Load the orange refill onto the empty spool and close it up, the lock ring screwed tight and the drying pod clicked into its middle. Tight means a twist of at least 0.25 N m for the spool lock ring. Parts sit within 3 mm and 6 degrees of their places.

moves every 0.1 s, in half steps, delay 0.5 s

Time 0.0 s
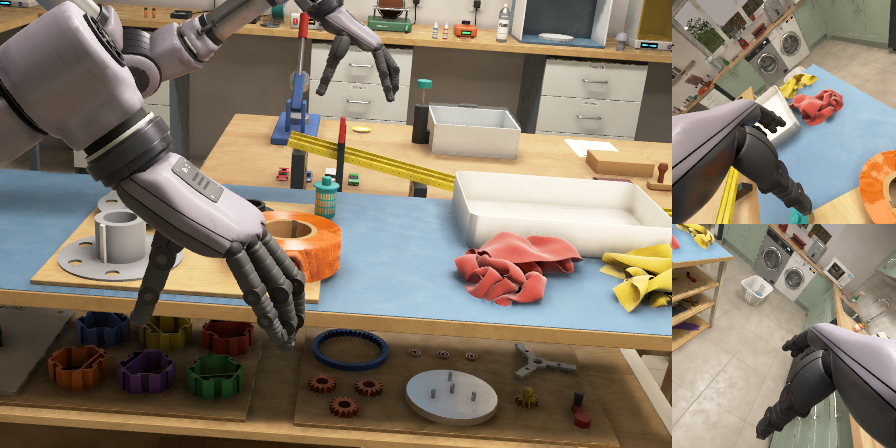C520 R480579401500600500600500496096t515488623i526605624m505606625r484606622l460602603e400480368 L514572602500600500400500504096t515512623i526395624m505394625r484394622l460398603e422565595

hold
R500494500 L500494500
R500482500e500482500 L500482500e500482500
R500464500e500464500 L500464500e500464500
R500452500e498456499 L500452500e500454500
R500448500e494456498 L500448500e504454501
R500452500e496458499 L500452500e503456500
R500458500e500460500 L500460500e500460500
R500464500e503460500 L500466500e498462499
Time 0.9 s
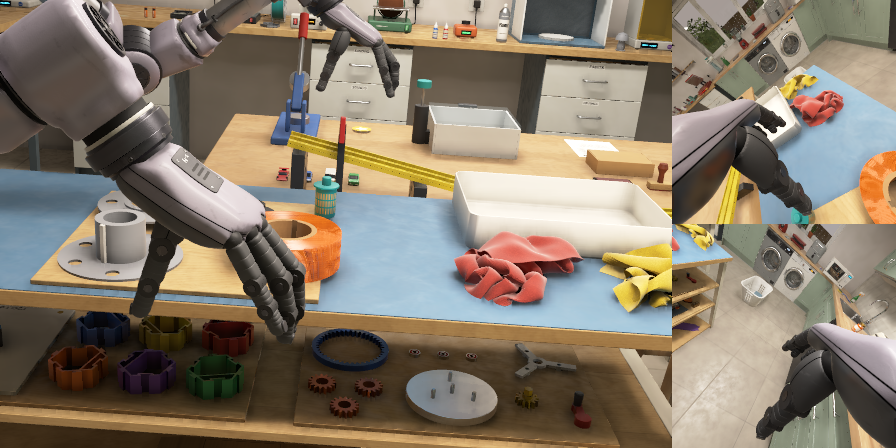C520 R480576401500600500600500496096t515488623i526605624m505606625r484606622l460602603e399479368 L514569602500600500400500504096t515512623i526395624m505394625r484394622l460398603e422564595

R500474500e510462503 L500474500e494466498
hold
hold
hold
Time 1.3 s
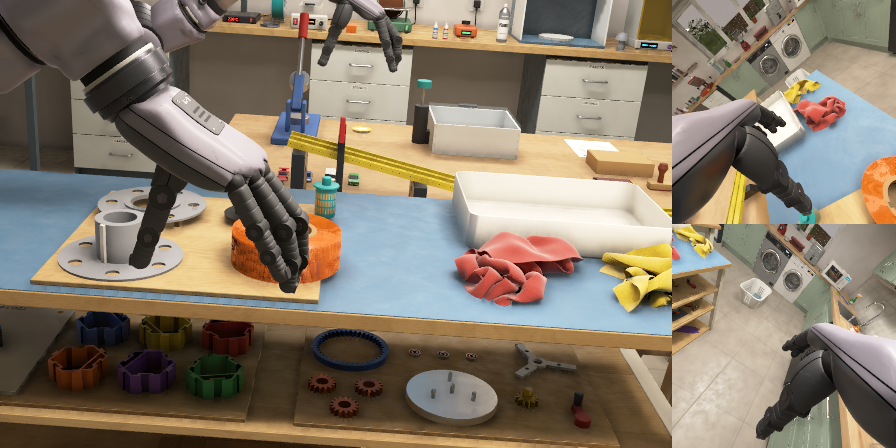C520 R480566401500600500600500496096t515488623i526605624m505606625r484606622l460602603e398469368 L514558602500600500400500504096t515512623i526395624m505394625r484394622l460398603e422554595

hold
hold
L496508489500506503500t500498501i500502501m500502500r500502500l500502501
L492518475501516506500t500495501i499505501m500506500r501506500l501504502
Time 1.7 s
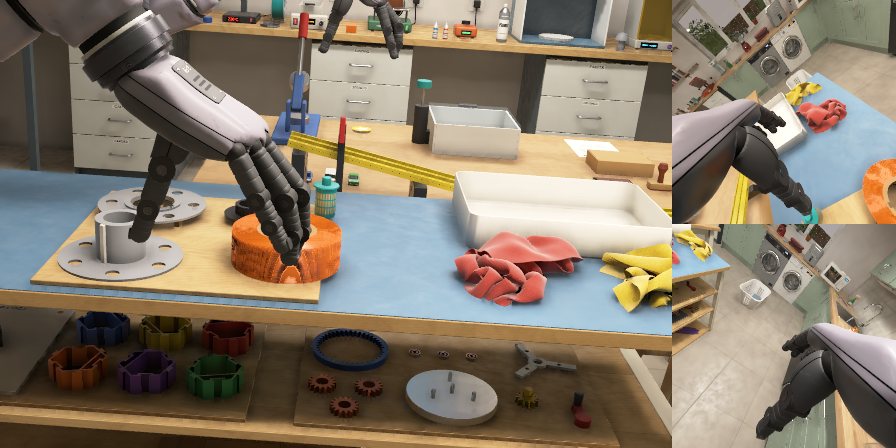C520 R480562401500600500600500496096t515488623i526605624m505606625r484606622l460602603e400462368 L514554602500600500400500504096t515512623i526395624m505394625r484394622l460398603e421547595

L484538453502528510500t500491501i499509501m500509500r501509500l501506503
L478552438503536513500t500490501i499510500m500511500r501510500l501506503
L473566425503542515500t500489500i499510500m500511500r501510500l501506503
L473576419505546517500t500496500i500501500m500501500r501506500l501505502
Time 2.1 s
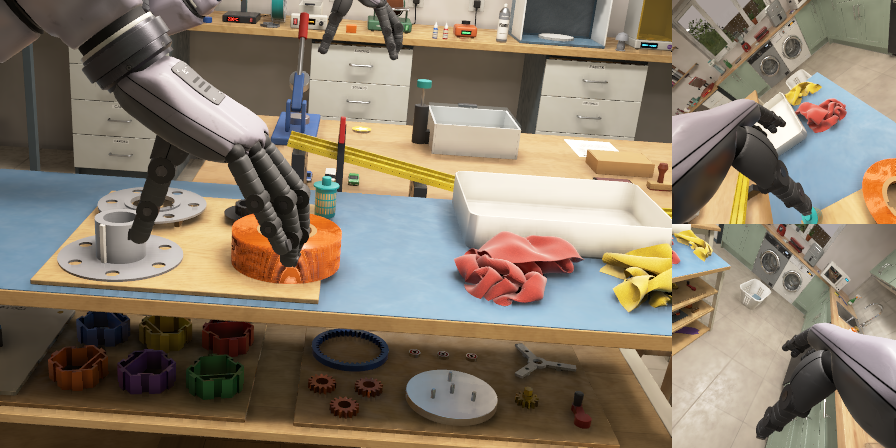C520 R480561401500600500600500496096t515488623i526605624m505606625r484606622l460602603e400463368 L514554602500600500400500504096t515512623i526395624m505394625r484394622l460398603e421548595

L473580419507546516500t500485501i500506501m500504500r500505500l501506502
L473582422507544516500t500499500i500502500r500501500l500501500
L474586427509544515500t500499500m500505500r500502500l500502501
L474590430510546513500t500503499i500498499m500501500
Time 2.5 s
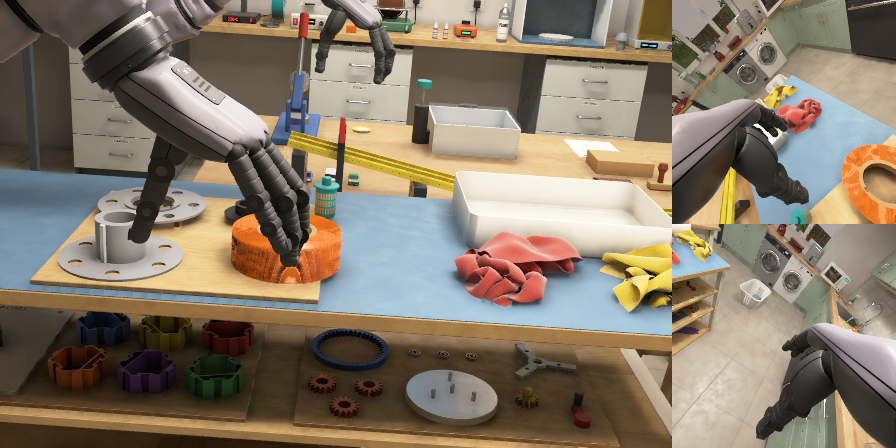C520 R480561401500600500600500496096t515488623i526605624m505606625r484606622l460602603e400463368 L510563591492600503404492526081t515501625i525406626m505405625r485405622l462405607e421551590

L475592436511548512500t500487499i500505500m500504500
L478596441513546513500t500501500i500501500m500501500
L482594452512540510500t500503500i500501500
L487584462509532505500m500499500
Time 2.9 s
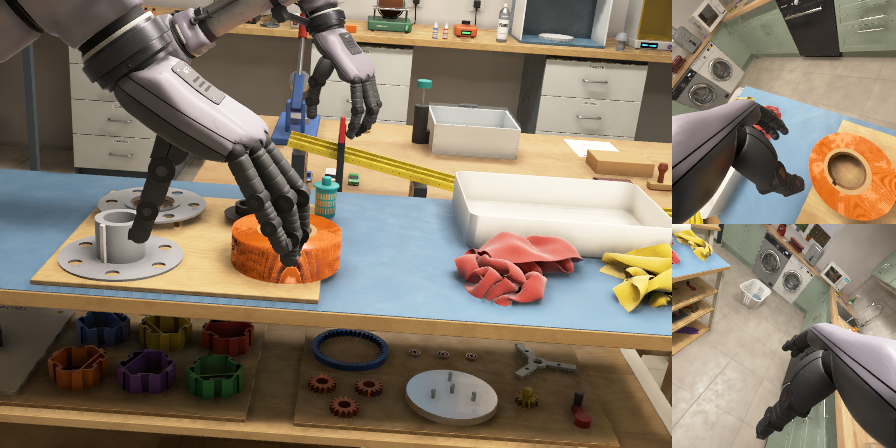C520 R480561401500600500600500496096t515488623i526605624m505606625r484606622l460602603e400462368 L504581575483598512420479556067t515492625i524411626m505410625r485410622l463410608e420557575

L490566474506522502500
L494542485504510501500
L498520496
hold
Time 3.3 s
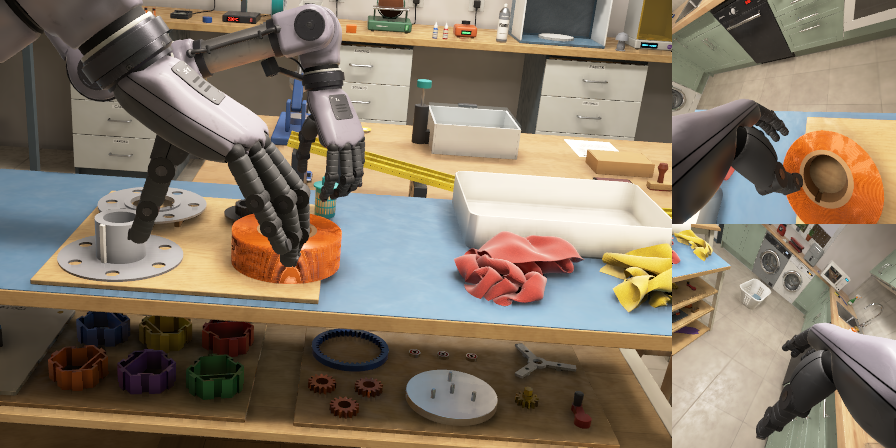C520 R480561401500600500600500496096t515488623i526605624m505606625r484606622l460602603e400462368 L499601562480594527445467577062t515490625i524413626m505413625r485411622l463411609e419559560

hold
hold
L500508500
L497518500
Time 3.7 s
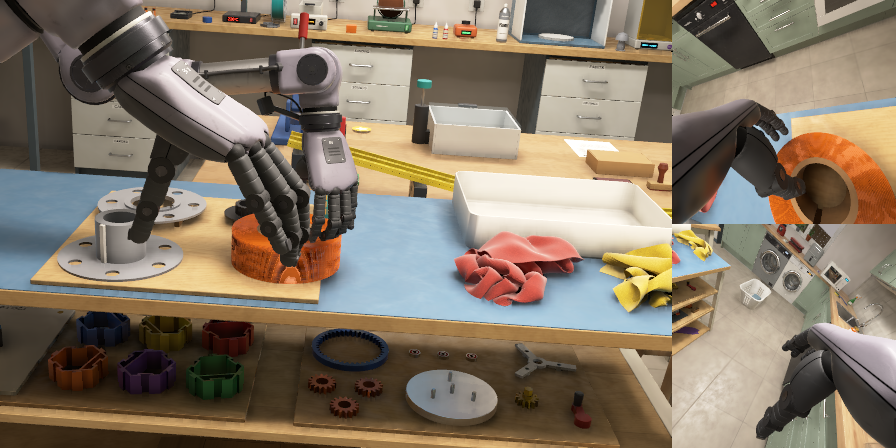C520 R480561401500600500600500496096t515488623i526605624m505606625r484606622l460602603e400462368 L497614557482592534457462582067t515494625i524412626m505412625r485411622l463411609e419560553

L497532500
L498546499
L498550499498502499500
L498548499
L500532500
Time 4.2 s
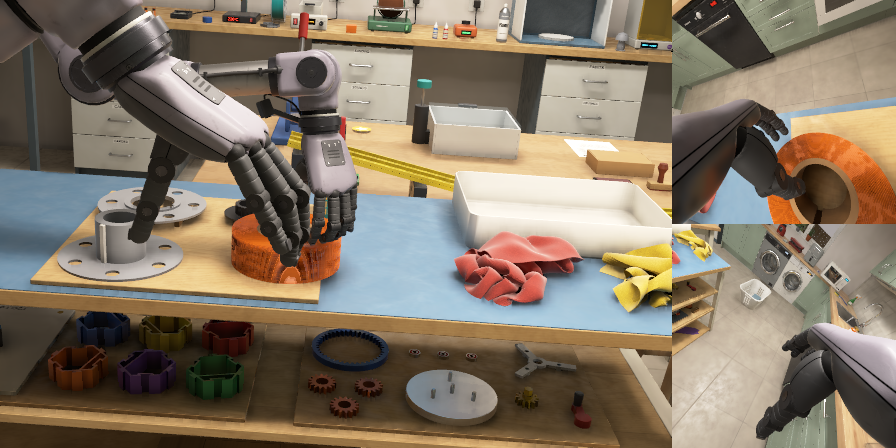C520 R480561401500600500600500496096t515488623i526605624m505606625r484606622l460602603e400463368 L497615557483593534457462582067t515494625i524412626m505412625r485411622l463411609e419560553

L501518498
hold
L500502500
hold
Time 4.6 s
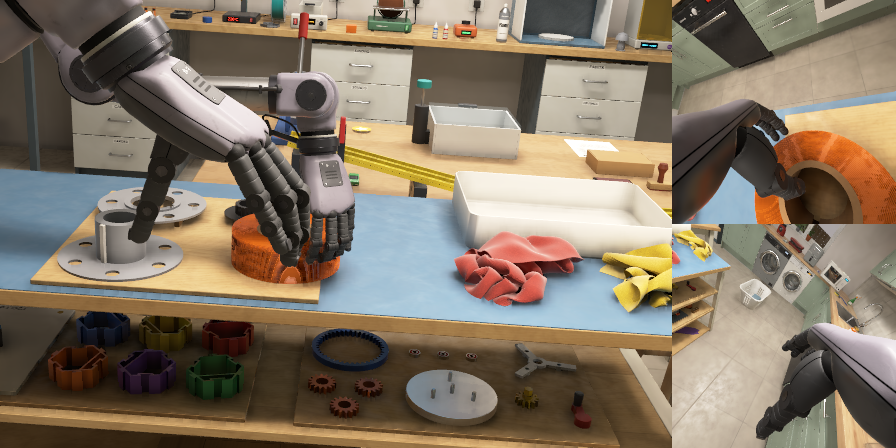C520 R480561401500600500600500496096t515488623i526605624m505606625r484606622l460602603e400463368 L496624557483593533457463582067t515494625i524412626m505412625r485411622l463411609e419560553

hold
Lt500499500i500501500m500502500r500502500l500501500
Lt500496500i500505500m500505500r500505500l501505500
hold
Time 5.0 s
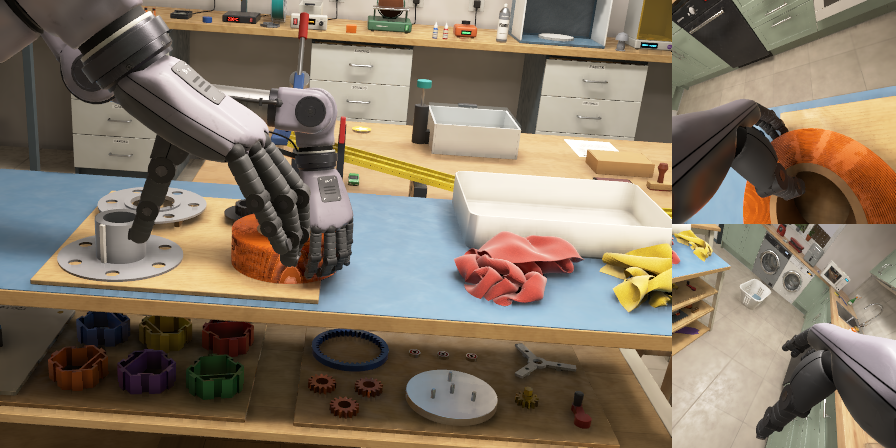C520 R480561401500600500600500496096t515488623i526605624m505606625r484606622l460602603e400463368 L497628557483593533457463582067t515494625i524412626m505412625r485411622l463411609e420559553

Lt500496500i500505500m500505500r500505500l501504500
Lt500496500i500505500m500505500r500505500l501505500
Lt500496500i500505500m500505500r500505500l501505500
Lt500496500i500505500m500505500r500505500l501505500
Lt500496500i500505500m500505500r500505500l501505500
Lt500500499i500501500m500501500r500505500l501505500
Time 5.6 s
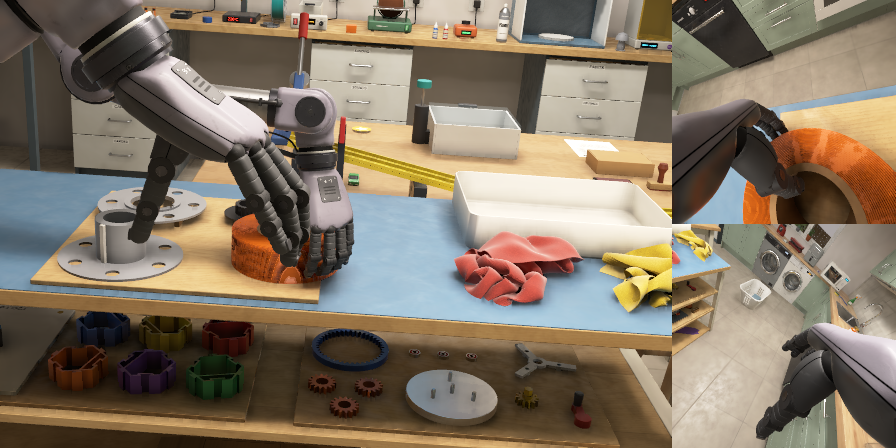C520 R480561401500600500600500496096t515488623i526605624m505606625r484606622l460602603e400463368 L497628557483593533457463582061t515492625i524416625m505416625r486415622l464416609e419559553

L499496502t501487498i500506499m500503499r500504500
L499490502t502473495i499513498m500507498
L499478502t503465491i499519496m500511497
L502464501t503468492m500512497r500505499
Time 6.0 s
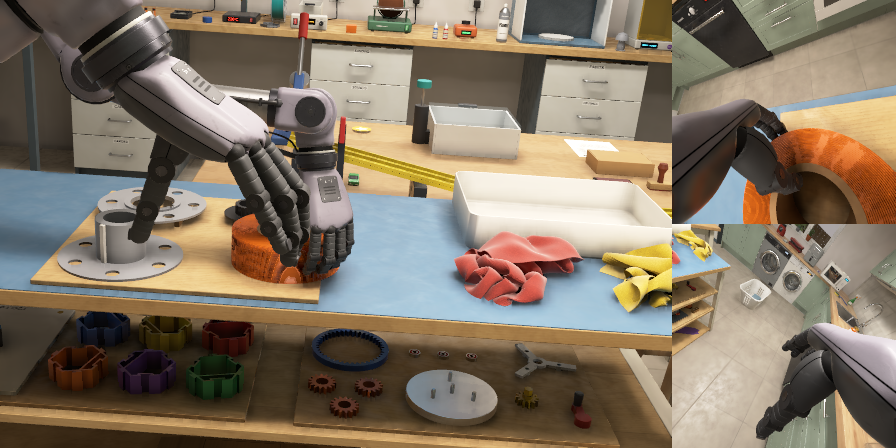C520 R480561401500600500600500496096t515488623i526605624m505606625r484606622l460602603e400463368 L497628557483593533457463582051t515487625i523421626m505421626r486422622l465422609e419559553

L504462501t503466490i498523495m500515496r500506499l500502500
L504468501m500516496
L504474498
hold
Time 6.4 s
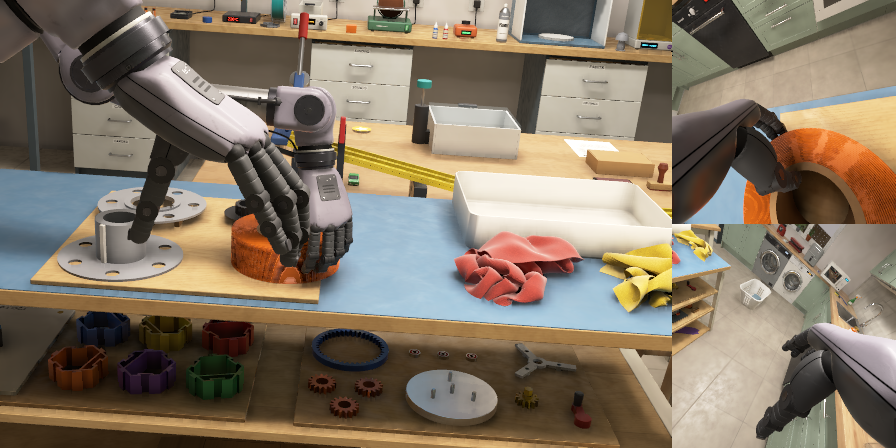C520 R480561401500600500600500496096t515488623i526605624m505606625r484606622l460602603e400463368 L496628557483593533457463583047t515483624i523421625m505421626r487425622l466426609e419560553

hold
hold
L502494501
hold
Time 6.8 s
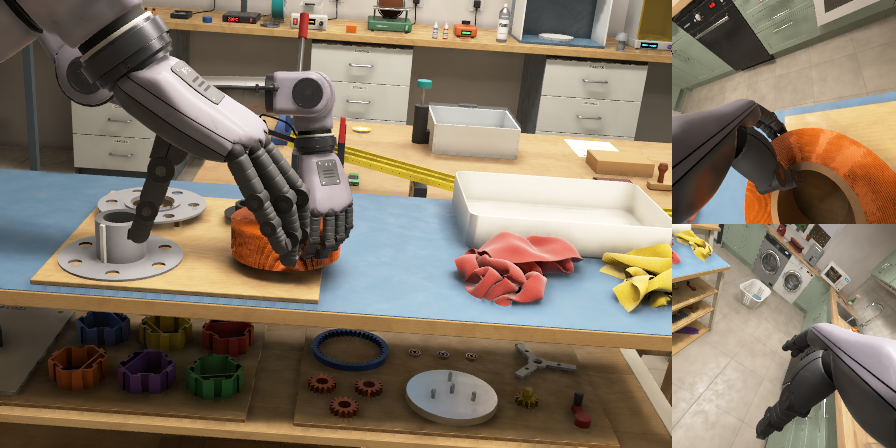C520 R480561401500600500600500496096t515488623i526605624m505606625r484606622l460602603e400463368 L496622557484594532457465583047t515483624i523421625m505420626r487426622l467428609e418561554

hold
L503494503
hold
L503494503505500504500
hold
